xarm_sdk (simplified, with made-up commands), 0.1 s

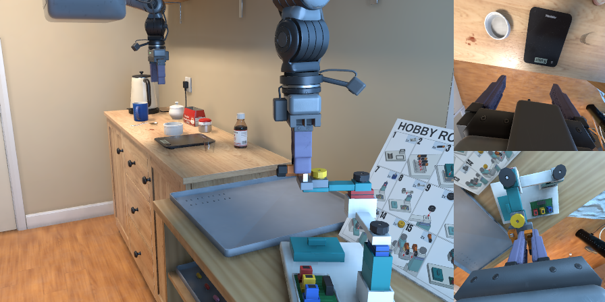R 268 -613 233, 2 -4 -100, -45 -89 3, 14. L 319 473 283, 0 0 -100, 0 -100 0, 94. Base. Camera -132 -1178 441, 40 88 -26, 91 -42 0
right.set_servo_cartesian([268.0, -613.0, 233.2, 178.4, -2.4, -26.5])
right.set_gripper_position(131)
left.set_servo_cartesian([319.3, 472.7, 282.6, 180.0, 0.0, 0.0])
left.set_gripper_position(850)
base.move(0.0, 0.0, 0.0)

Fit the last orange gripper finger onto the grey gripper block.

right.set_servo_cartesian([268.0, -613.0, 227.2, 178.4, -2.4, -26.5])
right.set_gripper_position(4)
left.set_servo_cartesian([319.4, 472.8, 282.7, 180.0, 0.0, 0.0])
